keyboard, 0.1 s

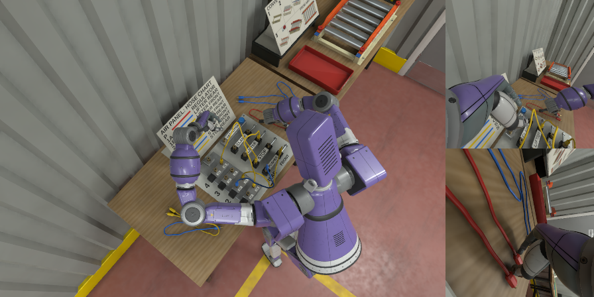R 351 1536 871, 56 78 -28, 43 2 90, 13, tips 15 27 124, 15 67 125, 7 43 74, -10 40 66. L -40 1177 672, 67 73 10, 15 0 -99, 14, tips 15 -27 124, 15 -67 125, 7 -44 74, -10 -40 66. Base. Camera 2370, -2 90 43, 100 2 0

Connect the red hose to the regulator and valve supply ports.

R> x1 thumb 0 3 -1 index 0 -2 0 L> x1
